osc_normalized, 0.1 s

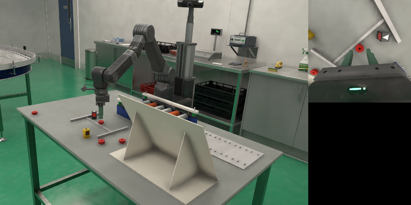R 674 107 52, 0 0 -100, -60 -80 0, 42. Base. Camera 1420 1218 569, -68 -66 -31, -71 71 6

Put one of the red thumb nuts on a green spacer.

[0.001, 0.003, -0.032, 0.000, 0.000, 0.000, 0.23, 0.000, 0.000, 0.000]
